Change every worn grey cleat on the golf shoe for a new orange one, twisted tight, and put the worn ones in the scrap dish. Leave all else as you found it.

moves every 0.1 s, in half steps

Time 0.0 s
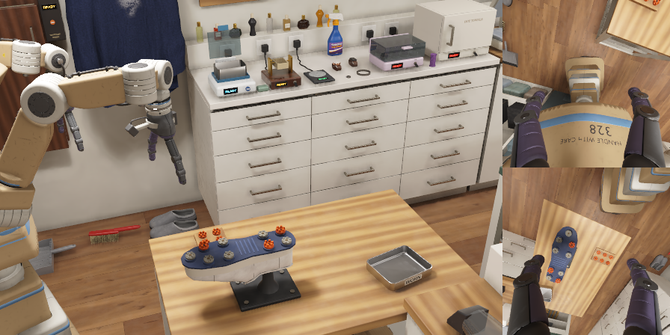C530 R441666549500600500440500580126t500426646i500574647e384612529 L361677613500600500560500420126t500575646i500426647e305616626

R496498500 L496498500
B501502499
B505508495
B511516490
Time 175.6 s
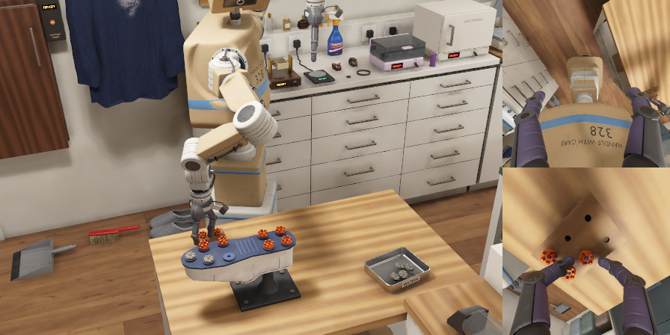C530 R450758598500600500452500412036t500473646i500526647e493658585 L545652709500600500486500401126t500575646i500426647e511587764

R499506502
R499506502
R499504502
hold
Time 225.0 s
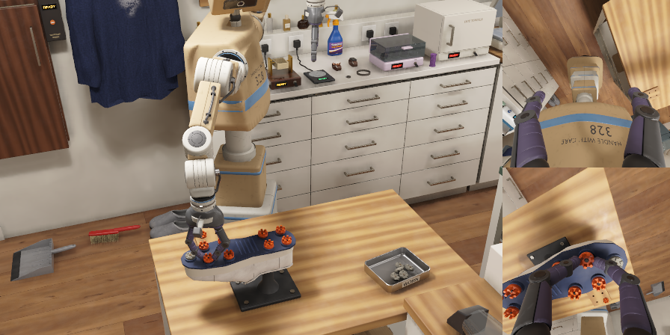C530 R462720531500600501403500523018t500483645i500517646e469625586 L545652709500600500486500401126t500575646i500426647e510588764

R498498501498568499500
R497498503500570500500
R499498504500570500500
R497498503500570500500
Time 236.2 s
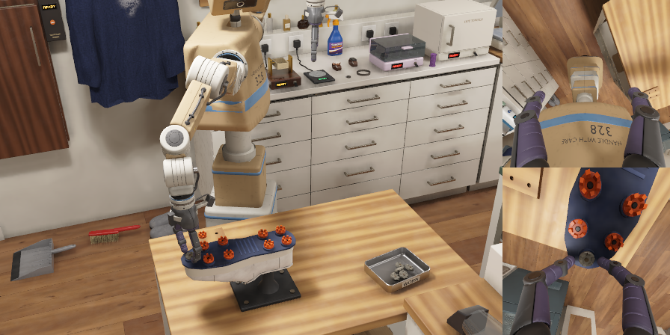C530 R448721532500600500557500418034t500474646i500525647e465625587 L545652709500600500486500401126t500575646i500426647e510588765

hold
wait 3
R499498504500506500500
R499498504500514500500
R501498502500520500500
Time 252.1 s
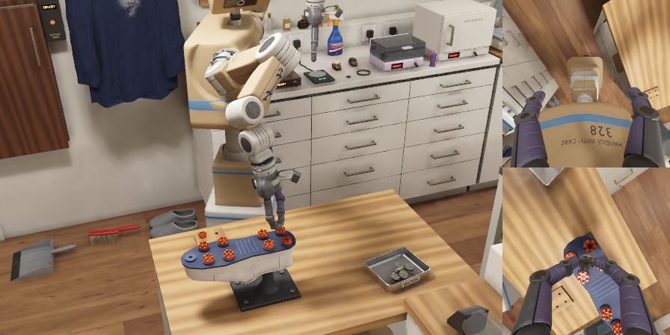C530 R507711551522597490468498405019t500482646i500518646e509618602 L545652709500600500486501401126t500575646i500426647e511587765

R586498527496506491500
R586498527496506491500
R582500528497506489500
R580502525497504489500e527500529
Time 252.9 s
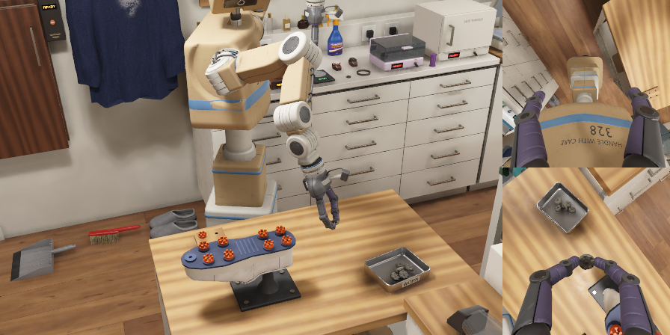C530 R543720560534593484460499408019t500482646i500518646e524622614 L545652709500600500486500401126t500575646i500426647e511587765

R568550511496506491500
R568550511496504491500
R565550513495504490500
R567552513495506490500e533568522
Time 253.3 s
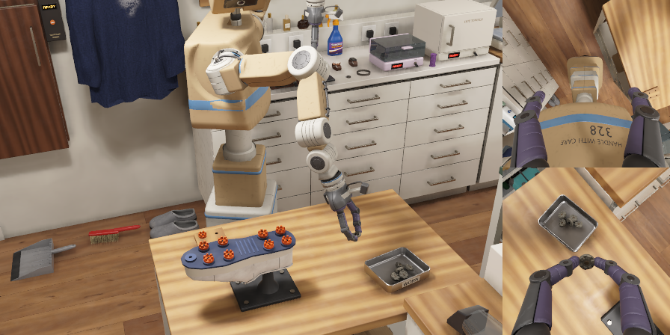C530 R559732562539590481457499410019t500482646i500518646e530632617 L545652709500600500486500401126t500575646i500426647e511587765

R568550511494506492500e535582531
R571554514496504491500e529584529 Le502502494
R567552513496504491500e519578522
R561552511496504491500e512576518 Le506496495
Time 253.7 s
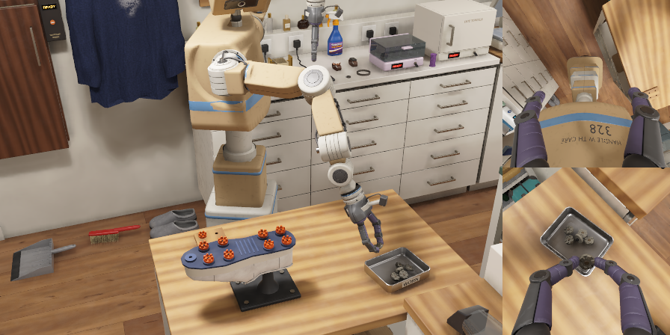C530 R575746564543587477453500412019t500482646i500518646e536648623 L545652709500600501486501401126t500575646i500426647e510588765

R547562509496504493500e502586513
R533562507e492580506
R513560504
R502544501
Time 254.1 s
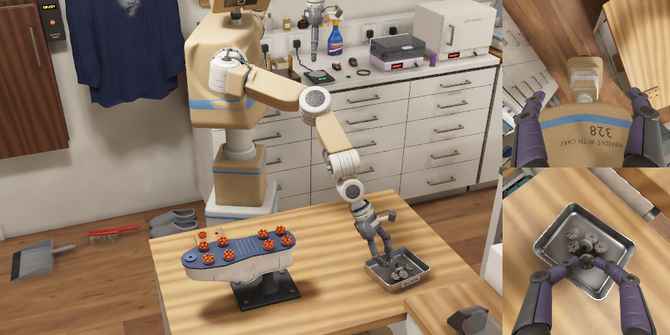C530 R581759565545586476452500412019t500483646i500518646e535664624 L545652709500600500486500401126t500575646i500426647e511586765

R496522499
hold
R496496501499500498500
hold
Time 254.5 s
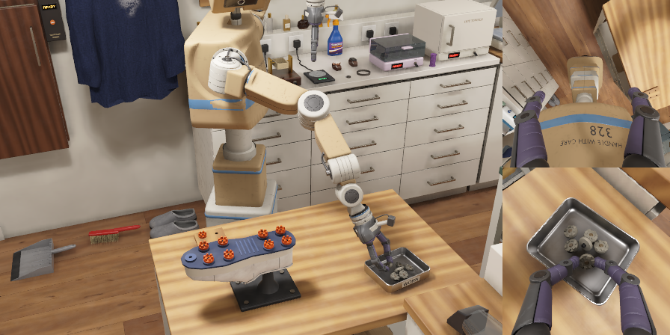C530 R581761565546585475452500412019t500483646i500518646e534667624 L545652709500600500486500401126t500575646i500426647e511586765

R497496503
hold
Rt500510496i500485494
Rt500503499i500495499
Rt500499500i500501500
Rt500497500i500503500
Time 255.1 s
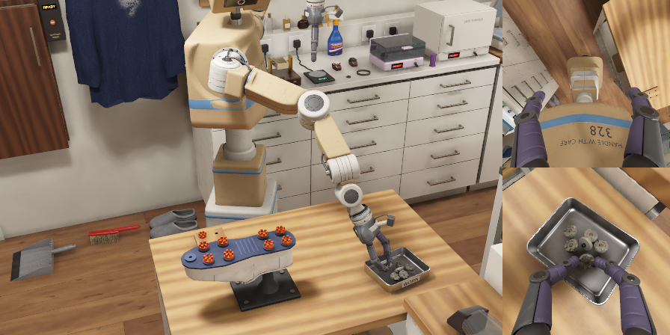C530 R581761565546585475452500412021t500481646i500519647e535667624 L545652709500600500486500401126t500575646i500426647e511586765

Rt500495500i500505500
Rt500492500i500508500
Rt500494500i500505500
hold
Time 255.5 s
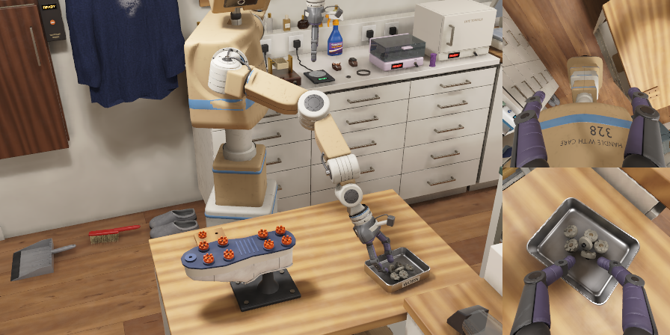C530 R581761565546585475452500412035t500474646i500526647e535667624 L545652709500600500486500401126t500575646i500426647e511586765

hold
hold
hold
hold
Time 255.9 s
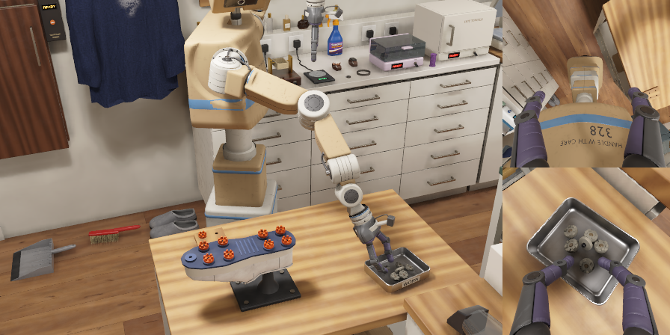C530 R581761565546585475452500412036t500473646i500526647e535667624 L545652709500600500486500401126t500575646i500426647e511586765

R498494501
hold
hold
hold
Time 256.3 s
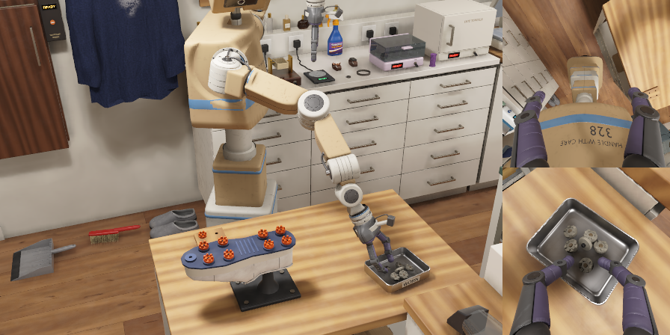C530 R581761564546585475452500412036t500473646i500526647e535667624 L545652709500600500486500401126t500575646i500426647e511586765

R495478503
R495460503
R494444505
R490434507
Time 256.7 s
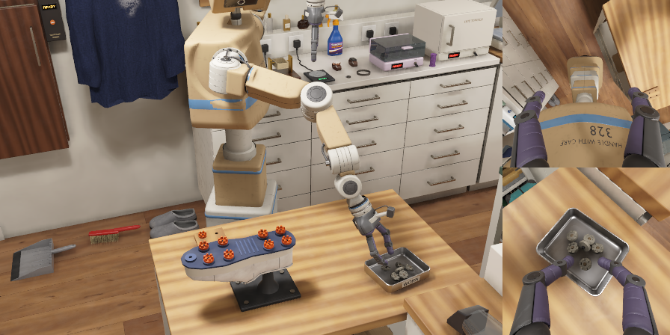C530 R580752565546585475452500412036t500473646i500526647e537662626 L545652709500600501486501401126t500575646i500426647e511586765

R473444513503500505500
R455462520504502507500
R440480527504504507500e510474517
R430492532506504508500 Le502506494
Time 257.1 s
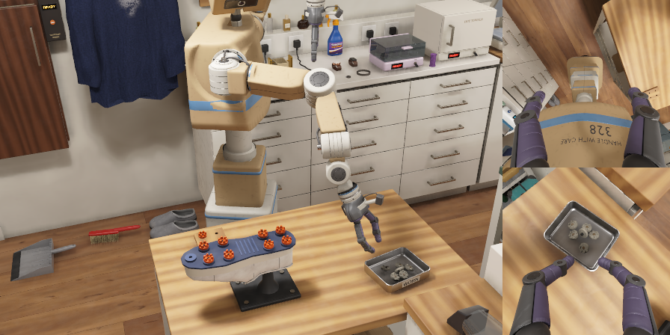C530 R570746569542588476450500413036t500473646i500526647e540654631 L545652709500600501486501401126t500575646i500426647e510587764

R425496535508502509500
R428494533506502508500
R425498535505504510500
R424496532505504510500
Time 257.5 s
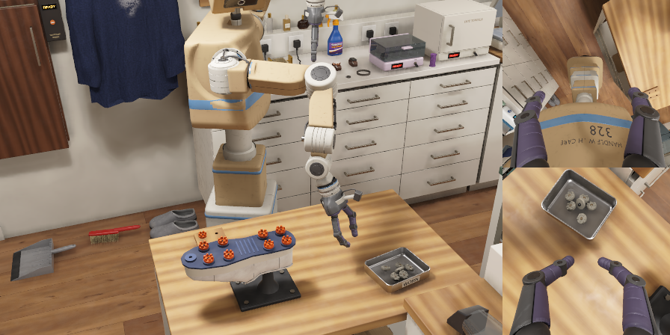C530 R554745576536591479448501414036t500473646i500526647e541651634 L545652709500600501486501401126t500575646i500426647e511587764

R424496532507504510500
R427498531507504510500
R424496532506504508500
R424496534506502508500
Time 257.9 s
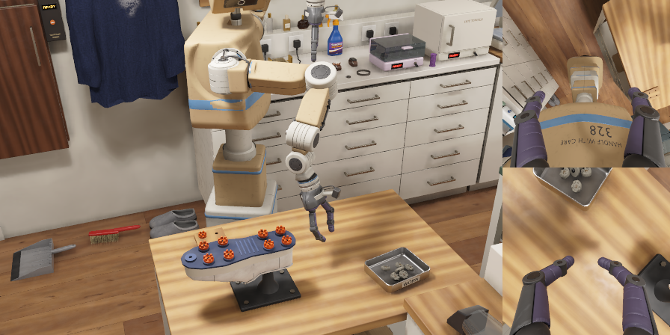C530 R538745583530594482446501416036t500473646i500526647e541650635 L545652709500600500486501401126t500575646i500426647e511587764

R424496534507502510500
R424496534507504510500e495496482
R426496533506504508500 Le501504496
R426496533506504508500
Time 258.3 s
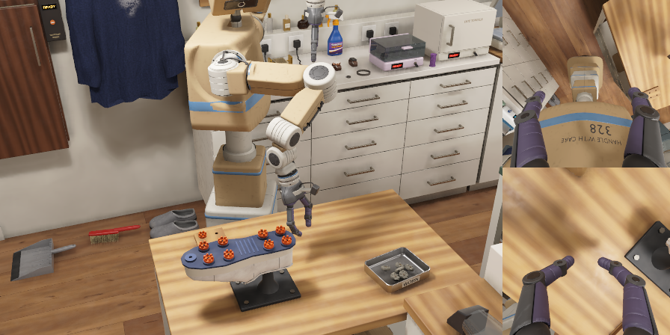C530 R522744590524596485444501417036t500473646i500526647e540650631 L545651709500600500486500401126t500575646i500426647e510588764

R427494531506504508500e485484465
R424498532508502509500
R423498530508502509500e478494454
R422500525506502508500e472492446 Le501504496
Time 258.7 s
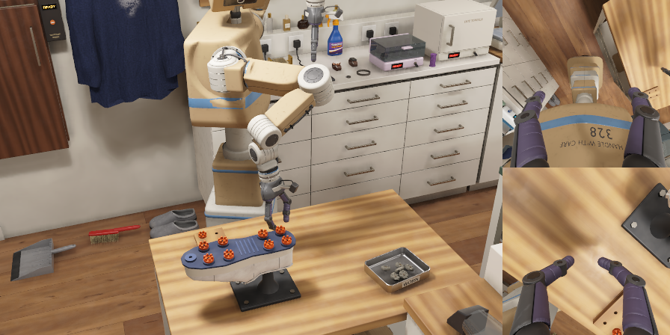C530 R506744596518598489442501419036t500473646i500526647e536648622 L545651709500600500486500401126t500575646i500426647e511585765

R421502521504504507500e463488435
R421504521506504508500 Le495514494
R422500517506502508500
R422502519504502507500
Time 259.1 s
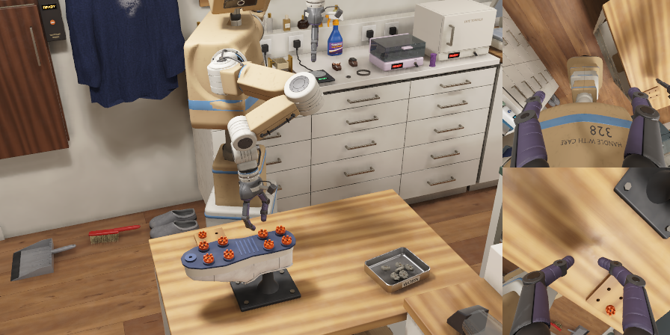C530 R489745600512599492440501420036t500473646i500526647e527648608 L545652709500600500486500401126t500575646i500426647e511587765

R420502519505504506500e436498434
R420504519507504506500e429494436 Le502502494
R422504519504502507500
R421504523504502507500
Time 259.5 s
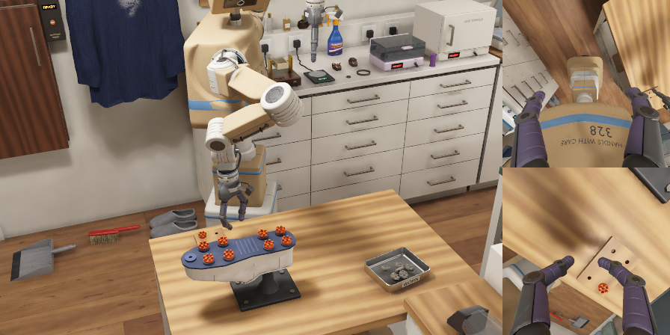C530 R471747604507600495438501421036t500473646i500526647e511649594 L545652709500600500486500401126t500575646i500426647e511587765

R423500522504502507500
R423502522506502508500
R424504520506504508500
R426508518505504506500
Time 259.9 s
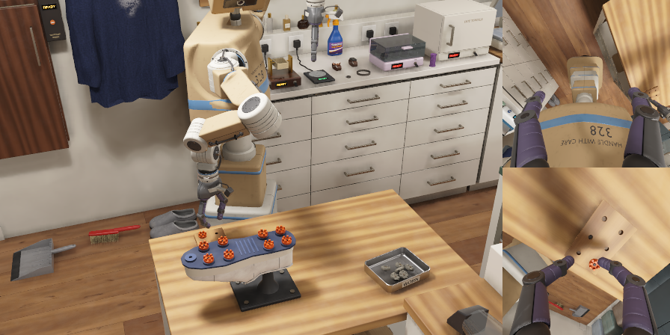C530 R455748608502600499436500423036t500473646i500526647e496653586 L545652709500600500486500401126t500575646i500426647e511587765

R440520514503502505500
R457534511
R477540508501500502500
R491534504
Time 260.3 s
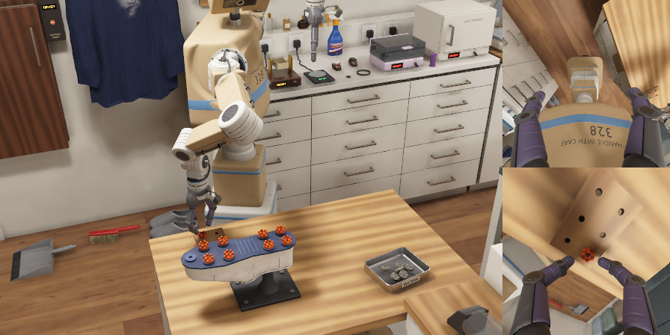C530 R447756610500600500436500423036t500473646i500526647e484656583 L545652709500600500486500401126t500575646i500426647e511587765

R498518501
hold
hold
hold
